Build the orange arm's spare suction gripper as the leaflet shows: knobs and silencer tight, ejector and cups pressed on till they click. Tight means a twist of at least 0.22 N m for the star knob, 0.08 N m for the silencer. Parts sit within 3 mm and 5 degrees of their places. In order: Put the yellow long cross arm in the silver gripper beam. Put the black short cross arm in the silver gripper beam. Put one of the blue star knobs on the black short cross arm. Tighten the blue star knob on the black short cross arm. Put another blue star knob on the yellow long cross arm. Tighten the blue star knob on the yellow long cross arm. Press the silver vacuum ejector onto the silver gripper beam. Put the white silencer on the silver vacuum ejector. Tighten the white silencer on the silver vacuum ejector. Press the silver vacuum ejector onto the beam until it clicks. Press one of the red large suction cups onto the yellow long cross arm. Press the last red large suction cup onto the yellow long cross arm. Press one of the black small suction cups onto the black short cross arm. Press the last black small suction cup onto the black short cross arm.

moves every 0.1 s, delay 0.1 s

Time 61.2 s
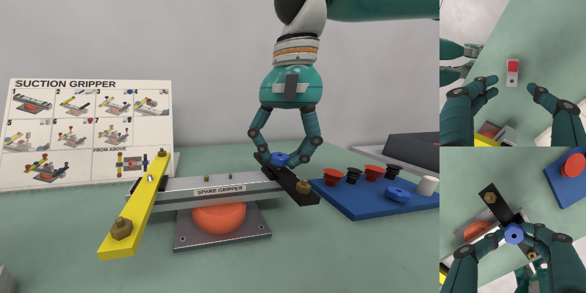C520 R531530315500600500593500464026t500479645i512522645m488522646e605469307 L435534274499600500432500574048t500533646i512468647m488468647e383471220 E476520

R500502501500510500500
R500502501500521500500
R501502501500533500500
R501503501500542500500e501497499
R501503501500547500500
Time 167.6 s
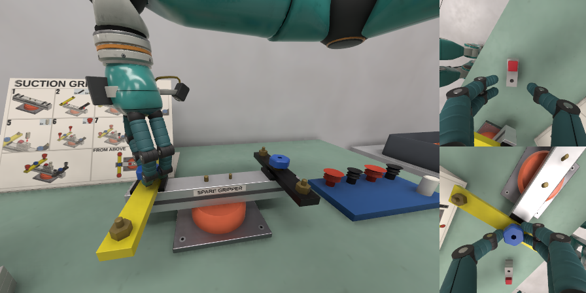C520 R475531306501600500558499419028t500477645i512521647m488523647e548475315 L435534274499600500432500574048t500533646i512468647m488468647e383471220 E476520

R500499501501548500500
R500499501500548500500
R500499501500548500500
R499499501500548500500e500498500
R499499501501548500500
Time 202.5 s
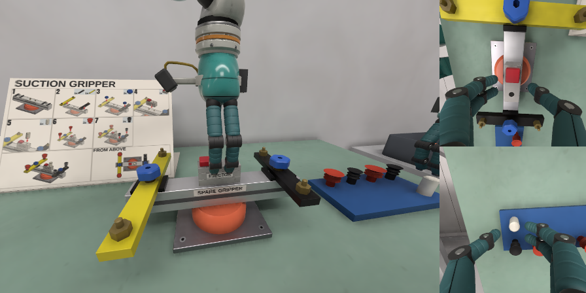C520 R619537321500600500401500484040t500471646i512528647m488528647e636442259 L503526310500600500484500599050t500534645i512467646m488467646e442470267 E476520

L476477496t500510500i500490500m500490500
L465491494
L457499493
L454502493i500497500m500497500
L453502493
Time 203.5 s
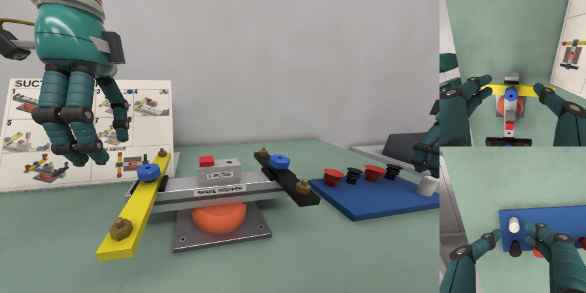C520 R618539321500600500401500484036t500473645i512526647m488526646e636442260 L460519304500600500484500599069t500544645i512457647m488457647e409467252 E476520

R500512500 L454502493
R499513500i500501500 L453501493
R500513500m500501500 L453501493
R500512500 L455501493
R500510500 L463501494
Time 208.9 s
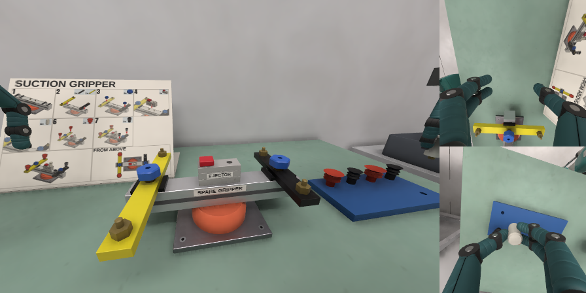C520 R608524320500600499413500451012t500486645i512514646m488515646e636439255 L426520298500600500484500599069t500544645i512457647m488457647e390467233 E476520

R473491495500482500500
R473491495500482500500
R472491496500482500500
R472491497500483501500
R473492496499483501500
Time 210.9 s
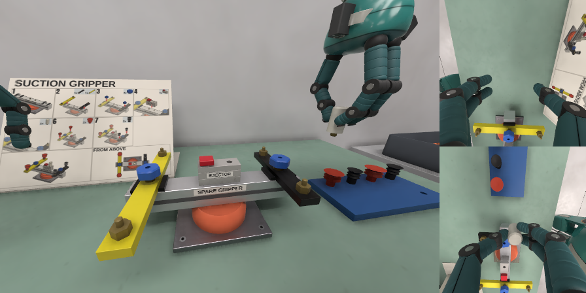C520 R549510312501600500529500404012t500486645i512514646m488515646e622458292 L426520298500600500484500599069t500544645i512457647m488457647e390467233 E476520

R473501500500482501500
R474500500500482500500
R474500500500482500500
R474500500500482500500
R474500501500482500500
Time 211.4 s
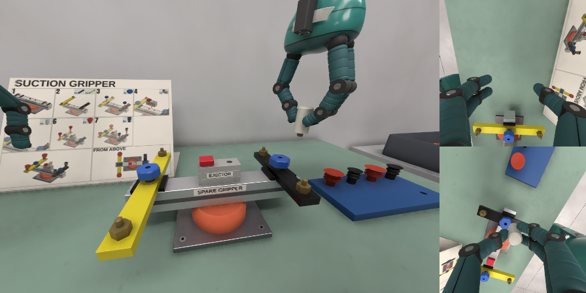C520 R535511312500600500559500419012t500486645i512514646m488515646e610464303 L426520298500600500484500599069t500544645i512457647m488457647e390467233 E476520

R474500500500482500500
R473500500500483501500
R473500501500483500500
R473502500500482500500e472503511
R473504499500482500500e474503509
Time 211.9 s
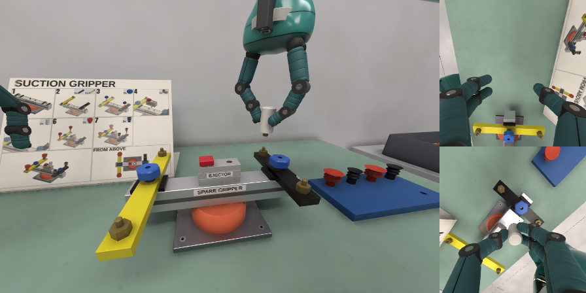C520 R519511313500600500584500446012t500486645i512514646m488515646e592468312 L426520298500600500484500599069t500544645i512457647m488457647e390467233 E476520

R475507498501482501500
R478511498501482501500
R482515498500484500500
R486515498500488500500
R491511498500492500500
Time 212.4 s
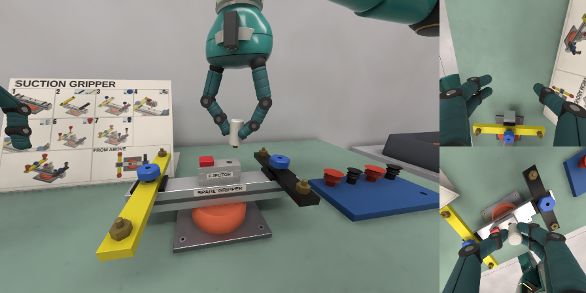C520 R509516312500600500596500472012t500486645i512514646m488515646e583471315 L426520298500600500484500599069t500544645i512457647m488457647e390467233 E476520

R497506499
hold
hold
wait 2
R499501500
R499504499
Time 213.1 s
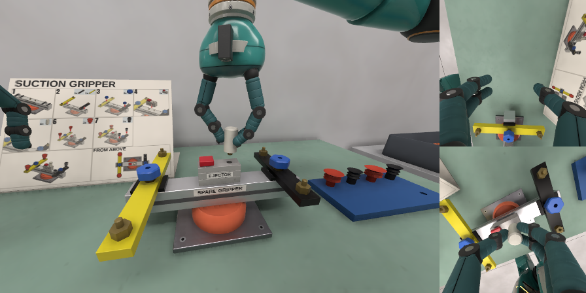C520 R507519311500600500597500477012t500486645i512514646m488516646e581473315 L426520298500600500484500599069t500544645i512457647m488457647e390467233 E476520

R499506499
R500505500
R500504500
R500503499
R500502499
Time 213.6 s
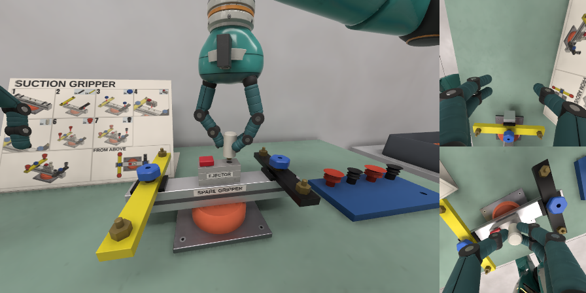C520 R507521311500600500597500476012t500486645i512514646m488516646e581474315 L426520298500600500484500599069t500544645i512457647m488457647e390467233 E476520

R500502500
R500503501
hold
R501502500
hold
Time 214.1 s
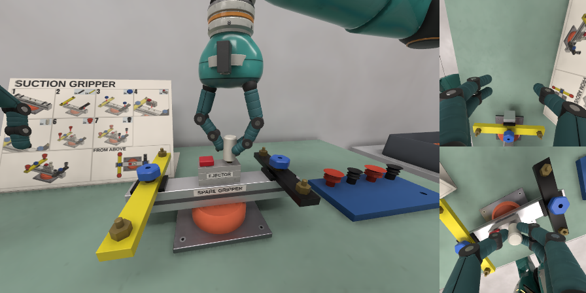C520 R507522311500600500597500476012t500486645i512514646m488516646e581475315 L426520298500600500484500599069t500544645i512457647m488457647e390467233 E476520

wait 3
R500501500t500513495i500490496
R500501500500502500500
R500501500500510500500t500512495i500491496m500490496
R500501500500520500500
R501501500500532500500
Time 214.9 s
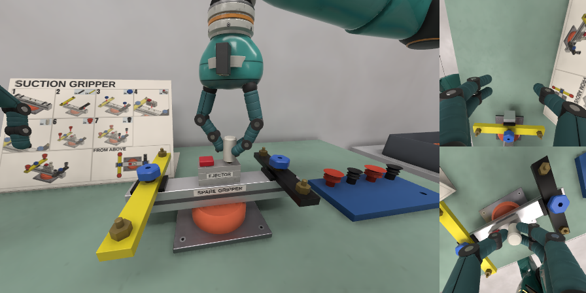C520 R507523311500600500594500467012t500485645i512514646m488515646e581475315 L426520298500600500484500599069t500544645i512457647m488457647e390467233 E476520

R501501501500541500500
R501501501500546500500
R501501500500547500500e502497500
R501501500500547500500
R501501500500547500500
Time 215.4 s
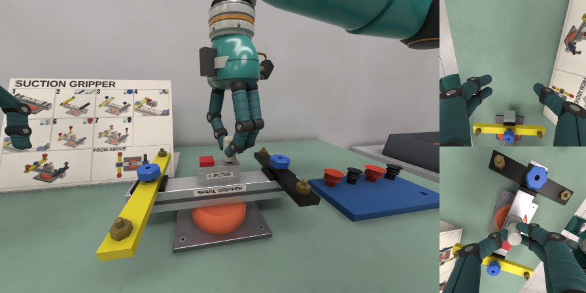C520 R508523312500600500543500410012t500485645i512514646m488515646e581474315 L426520298500600500484500599069t500544645i512457647m488457647e390467233 E476520

R501500500500547500500t500511496i500492498m500491497
R501500500500547500500
R501501499500547500500
R501501499500547500500
R501501499500546500500e502496500
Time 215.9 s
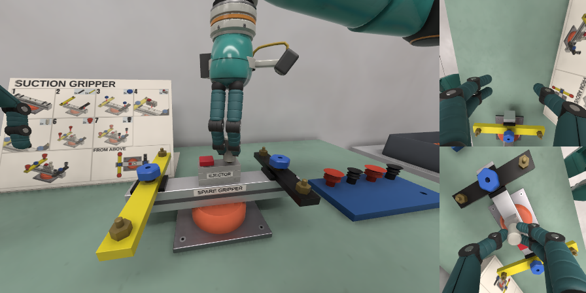C520 R508522311501600500466500406012t500485645i512514646m488515646e582474315 L426520298500600500484500599069t500544645i512457647m488457647e390467233 E476520

R501501498500547500500
R501501498500547500500
R501501498500547500500
R500501498500547500500
R500501498500546500500
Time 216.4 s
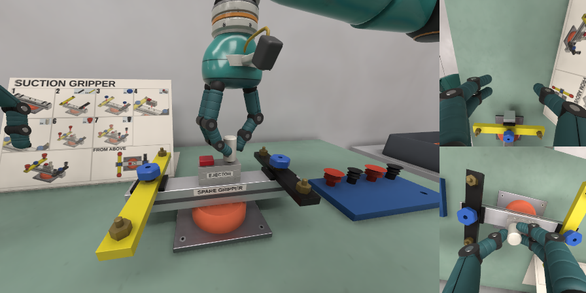C520 R508522311500600500404500473012t500485645i512514646m488515646e582473315 L426520298500600500484500599069t500544645i512457647m488457647e390467233 E476520

R500501498500547500500
R500501498500547500500
R499501498500547500500
R499501499500547500500e500496500
R499501499499547500500
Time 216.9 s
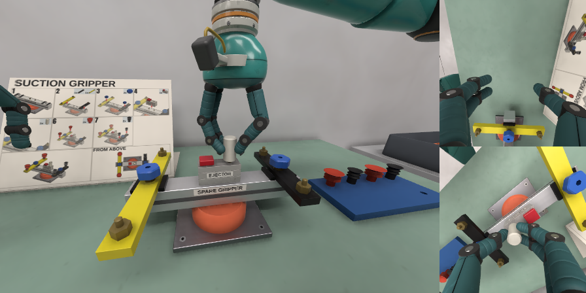C520 R508522310500600500418500557012t500485645i512514646m488515646e582472315 L426520298500600500484500599069t500544645i512457647m488457647e390467233 E476520

R499500499499547500500
R499501499500547500500
R499501499500547500500
R498500499500547500500
R498500499500546500500
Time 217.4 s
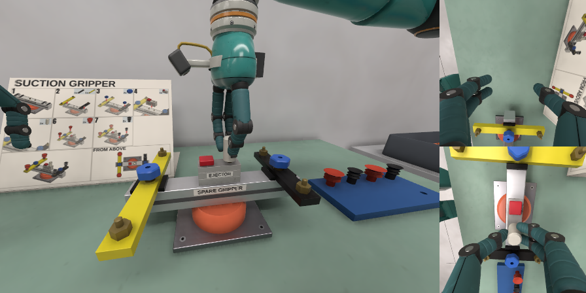C520 R508522310500600500482500598012t500485645i512514646m488515646e582472315 L426520298500600500484500599069t500544645i512457647m488457647e390467233 E476520

R498501500500547500500
R499501500500546500500e500496500
R499500500500546500500
R499500500500546500500
R499500500500537500500
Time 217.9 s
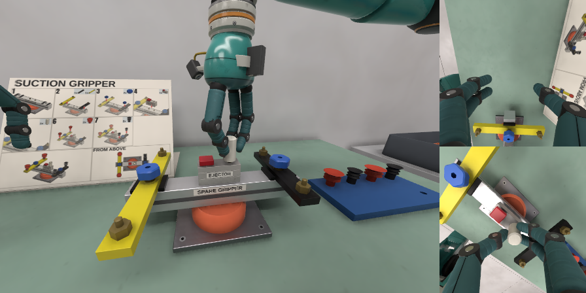C520 R507522310500600500564500577012t500485645i512514647m488515646e582470315 L426520298500600500484500599069t500544645i512457647m488457647e390467233 E476520

R499500500500527500500
R500500500500515500500
hold
hold
Rt500508496i500493497m500493497
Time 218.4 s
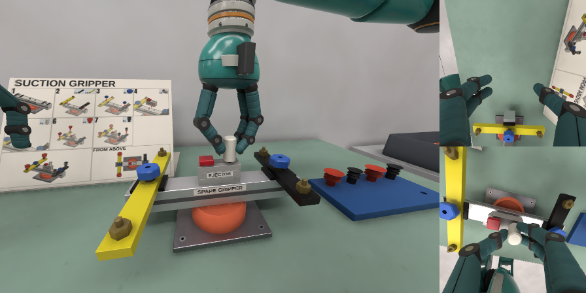C520 R507522311500600500590500544012t500485645i512514647m488515646e581470315 L426520298500600500484500599069t500544645i512457647m488457647e390467233 E476520

Rt500503499i500498499m500497499
Rt500499500i500501500m500501500
Rt500498500i500502500m500502500
Rt500497500i500503500m500503500
Rt500496500i500504500m500504500
Rt500494500i500507500m500506500
Rt500495500m500504500
Ri500503500
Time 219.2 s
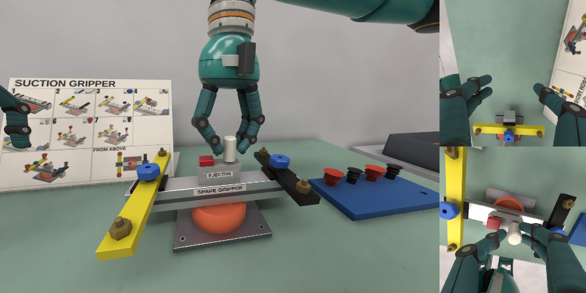C520 R507522311500600500590500544025t500479645i512521647m488521646e581470315 L426520298500600500484500599069t500544645i512457647m488457647e390467233 E476520

hold
R500500500500498500500
R500500500500489500500
R500500500500477500500
R500500500500462500500
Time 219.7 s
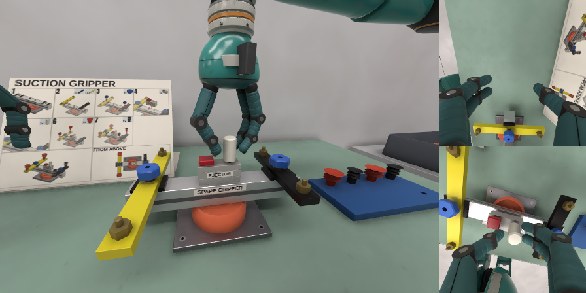C520 R507522311500600500586500550029t500477645i512523647m488523646e581470315 L426520298500600500484500599069t500544645i512457647m488457647e390467233 E476520

R501500499500451500500
R501500499500446500500e502499499
R501500500500446500500
R501500500500446500500
R501501499500445500500
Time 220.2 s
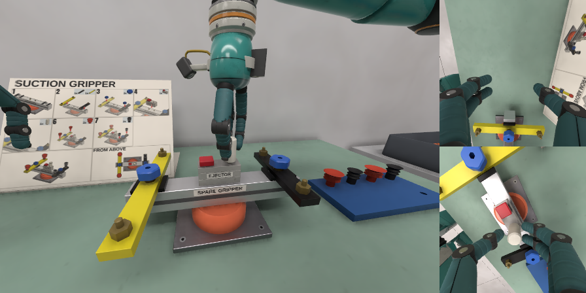C520 R508523310500600500507500600029t500477645i512523647m488523646e582471315 L426520298500600500484500599069t500544645i512457647m488457647e390467232 E476520

R501500500500446500500
R501500500500446500500
R501500500500446500500
R501500501500445500500
R501500501500445500500
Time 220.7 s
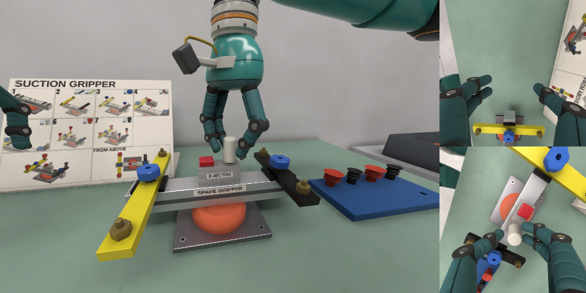C520 R508523310500600500426500567029t500477645i512523647m488523646e582473315 L426520298500600500484500599069t500544645i512457647m488457647e390467233 E476520

R500500501500445500500e500499500
R500500501500446500500
R500500502500445499500
R500500501500445499500
R500500501500445500500
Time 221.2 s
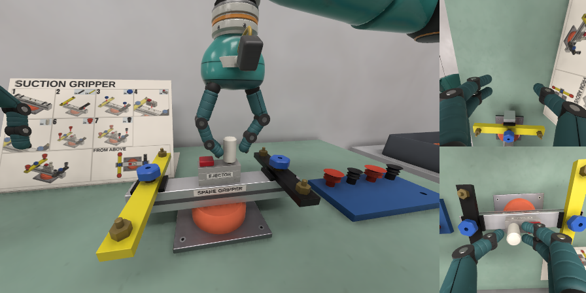C520 R508523311500600500404500472029t500477645i512523647m488523646e582473315 L426520298500600500484500599069t500544645i512457647m488457647e390467233 E476520

R500500501500446500500
R499500502500446500500
R499500501500446500500e499499500
R499501500500445500500
R499500500500446500500
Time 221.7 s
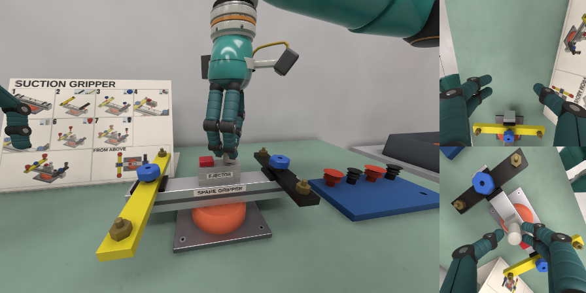C520 R508523312500600500473500404029t500477645i512523647m488523646e582474315 L426520298500600500484500599069t500544645i512457647m488457647e390467233 E476520

R498500500500445500500
R498500500500445500500
R499500499500445500500
R499500499500446500500
R499500499500447500500e500498500
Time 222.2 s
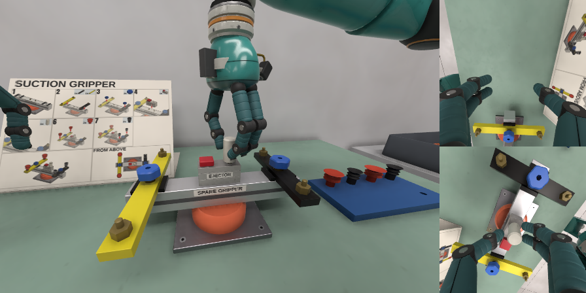C520 R507523311500600500575500434029t500477645i512523647m488523646e581476315 L426520298500600500484500599069t500544645i512457647m488457647e390467232 E476520

R500500499500457500500
R500500499500469500500
R500500500500483500500
R500500500500494500500
hold
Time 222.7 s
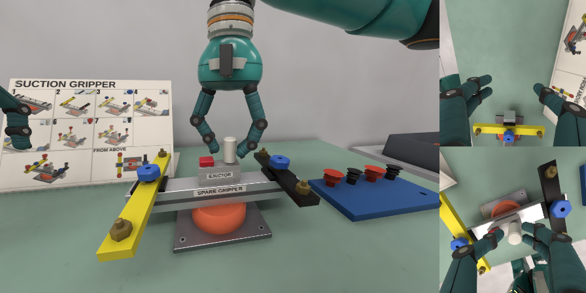C520 R507523311500600500599500486029t500477645i512523647m488523646e581475315 L426521298500600500484500599069t500544645i512457647m488457647e390467233 E476520

hold
Rt500505500i500495500m500496500
hold
Rt500505500i500495500m500496500
Rt500505500i500495500m500496500
Rt500505500i500495500m500496500
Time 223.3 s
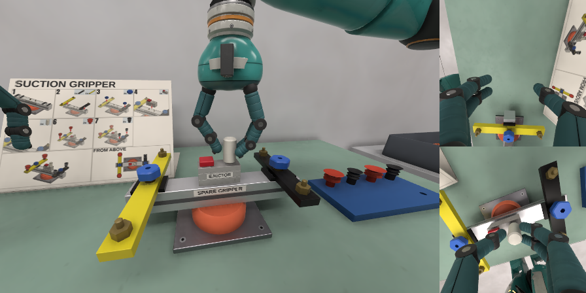C520 R507523311500600500599500487020t500481645i512518647m488519646e581475315 L426520298500600500484500599069t500544645i512457647m488457647e390467232 E476520

Rt500505500i500498500m500496500
Rt500499500i500500499m500496500
Rt500501499i500498499m500500501
Rt500506498i500494498m500497499
Rt500511496i500490497m500494497
Ri500491497
Rm500494498
R500500500500505500500m500494498
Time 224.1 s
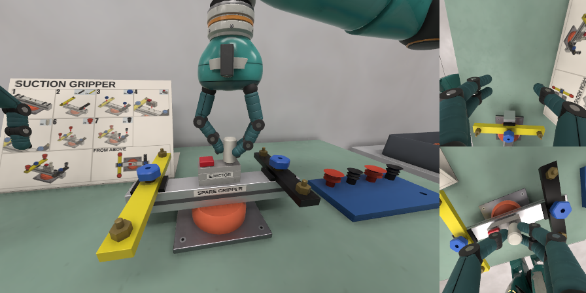C520 R507523311500600500599500487013t500485645i512516646m488515646e581475315 L426520298500600500484500599069t500544645i512457647m488457647e390467232 E476520

R500500500500515500500
R500500501500527500500t500510496
R501500501500538500500i500491497
R501500500500545500500m500493497
R501500500500547500500
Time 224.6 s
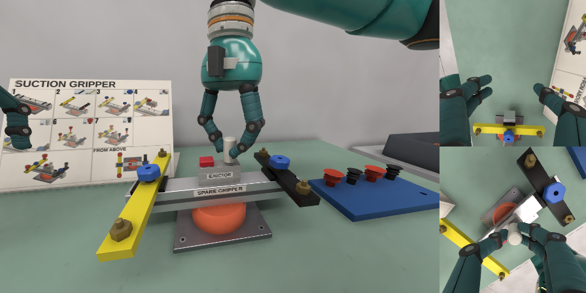C520 R507523311500600500583500444013t500486645i512515646m488515646e581476315 L426520298500600500484500599069t500544645i512457647m488457647e390467232 E476520

R501500500500548500500t500511495i500491497m500492497
R501500500500548500500t500512495i500490497e502496500
R501500500500548500500t500513495
R501500499500548500500
R501500499500547500500m500492497
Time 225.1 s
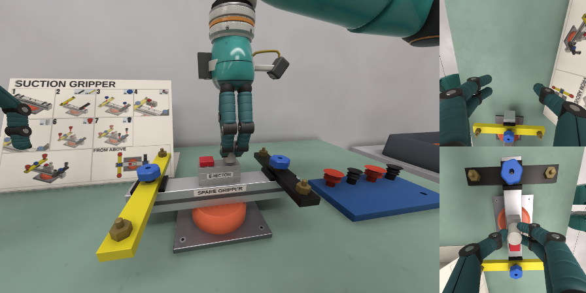C520 R508523312500600500509500400012t500486645i512515647m488515646e581475315 L426520298500600500484500599069t500544645i512457647m488457647e390467232 E476520

R501500499500548500500
R501500499500548500500
R501500498500547500500
R501500498500547500500
R500500498500548501500e502496500
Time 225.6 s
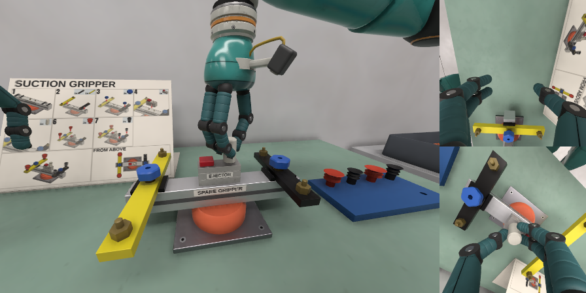C520 R508523311501600500428501430012t500485645i512515647m488515646e582475315 L426520298500600500484500599069t500544645i512457647m488457647e390467232 E476520

R500500498500548501500
R500500497500548500500
R499500497500547500500
R499500498500548500500
R499500498500548500500
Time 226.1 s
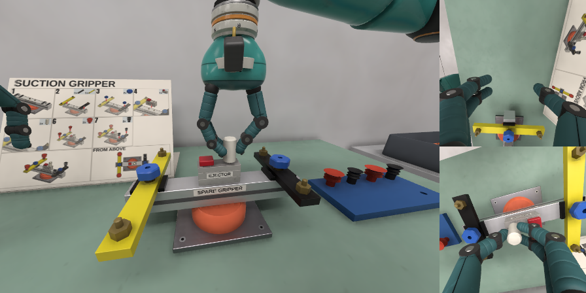C520 R504520308500600500401500511012t500486645i512515647m488515646e577470313 L421517294500600500483500599069t500544645i512457647m488457647e386464228 E476520

R498500498500547500500
R498500498500547501500
R498500499500548501500e501496500
R498500499500548500500
R498500499500548500500
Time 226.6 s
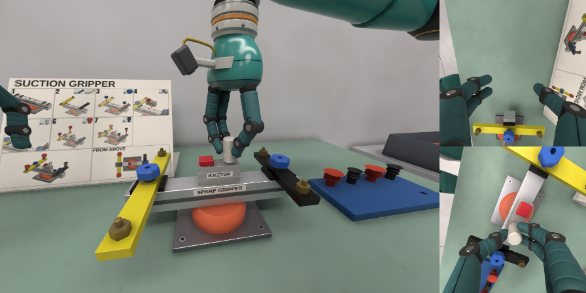C520 R508523310500600500447500585012t500486645i512515647m488515646e582472315 L426520298500600500484500599069t500544645i512457647m488457647e390467233 E476520

R498500499500548500500
R498500500500547501500
R498500500500547501500
R498500501500547500500
R498500501500548500500e498496500
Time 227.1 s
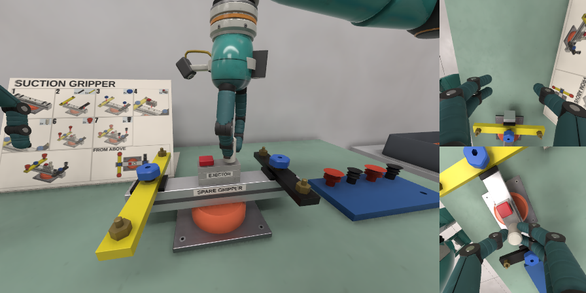C520 R507523310499600500532500595012t500486645i512515647m488515646e582472315 L426520298500600500484500599069t500544645i512457647m488457647e390467233 E476520

R499500501500548500500
R499500502500543500500
R499500502500533500500
R500500501500521500500
R500500501500509500500
